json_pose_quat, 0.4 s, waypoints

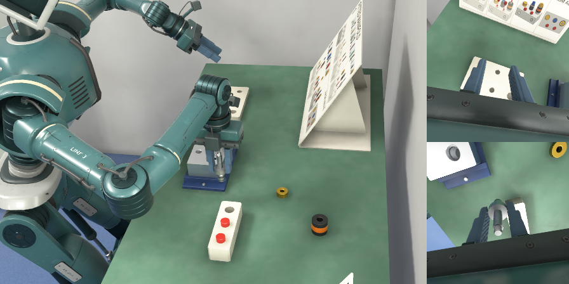R 453 -197 974, 0 0 -100, 95 -31 0, 29. L 468 274 1030, 76 -8 -65, -11 -99 0, 38. Base. Camera 460 -1264 1799, -1 82 -58, 100 -4 -8
{"right": {"position": [0.453, -0.197, 0.974], "rotation": [0.000, 0.809, 0.588, 0.000], "gripper": 0.029}, "left": {"position": [0.468, 0.274, 1.030], "rotation": [0.022, 0.906, -0.049, 0.420], "gripper": 0.038}, "base": [0.000, 0.000, 0.000]}

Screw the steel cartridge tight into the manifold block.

{"right": {"position": [0.440, -0.130, 0.979], "rotation": [0.000, 0.694, 0.720, 0.004], "gripper": 0.018}, "left": {"position": [0.468, 0.274, 1.031]}}
